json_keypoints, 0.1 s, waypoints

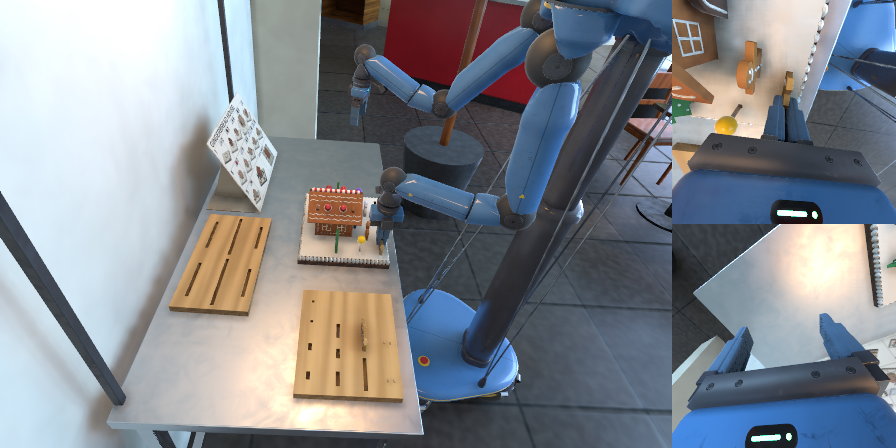R 584 -255 239, 0 0 -100, 0 100 0, 94. L 350 195 65, 0 0 -100, -95 -33 0, 7. Base. Camera 243 1095 872, 21 -73 -65, -94 -33 7
{"right": {"points": [583.4, -255.0, 359.3, 583.7, -312.1, 239.3, 583.7, -198.1, 239.3]}, "left": {"points": [349.6, 194.4, 184.8, 337.2, 190.3, 64.8, 363.0, 199.2, 64.9]}, "base": [0.0, 0.0, 0.000]}

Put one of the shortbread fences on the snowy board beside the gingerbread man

{"right": {"points": [583.0, -255.2, 358.4, 583.3, -312.2, 238.4, 583.3, -198.2, 238.4]}, "left": {"points": [350.5, 194.3, 180.6, 340.8, 191.5, 60.6, 359.7, 198.0, 60.6]}, "base": [-0.2, -0.1, 0.001]}
